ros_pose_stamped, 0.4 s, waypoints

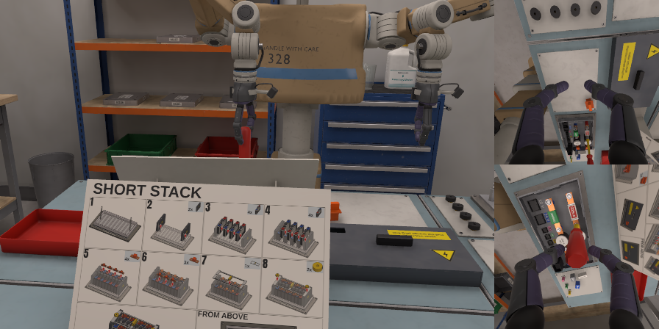R 392 -131 221, 0 0 -100, 97 -25 0, 37, tips 0 -27 146, 0 27 146. L 347 332 226, 0 0 -100, 100 0 0, 24, tips 0 20 146, 0 -20 146. Base. Camera 1551 25 537, -94 -12 -32, -13 99 1
right_pose: {position: {x: 0.3920, y: -0.1306, z: 0.2214}, orientation: {x: 0.791, y: 0.612, z: 0.000, w: 0.000}}
right_gripper: {position: 0.0371}
right_thumb: {thumb_x: 0.0000, thumb_y: -0.0271, thumb_z: 0.1458}
right_index: {index_x: 0.0000, index_y: 0.0266, index_z: 0.1465}
left_pose: {position: {x: 0.3473, y: 0.3324, z: 0.2256}, orientation: {x: 0.709, y: 0.705, z: -0.001, w: 0.000}}
left_gripper: {position: 0.0242}
left_thumb: {thumb_x: 0.0000, thumb_y: 0.0203, thumb_z: 0.1457}
left_index: {index_x: 0.0000, index_y: -0.0204, index_z: 0.1462}
base: {forward: 0.0000, left: 0.0000, turn_left: 0.000}

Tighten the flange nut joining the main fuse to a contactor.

right_pose: {position: {x: 0.3919, y: -0.1308, z: 0.2223}, orientation: {x: 0.787, y: 0.617, z: 0.000, w: 0.000}}
right_gripper: {position: 0.0292}
right_thumb: {thumb_x: 0.0000, thumb_y: -0.0231, thumb_z: 0.1458}
right_index: {index_x: 0.0000, index_y: 0.0216, index_z: 0.1465}
left_pose: {position: {x: 0.3476, y: 0.3321, z: 0.2255}, orientation: {x: 0.709, y: 0.705, z: 0.000, w: 0.000}}
left_gripper: {position: 0.0243}
left_thumb: {thumb_x: 0.0000, thumb_y: 0.0204, thumb_z: 0.1456}
left_index: {index_x: 0.0000, index_y: -0.0205, index_z: 0.1461}
base: {forward: 0.0000, left: 0.0001, turn_left: 0.000}
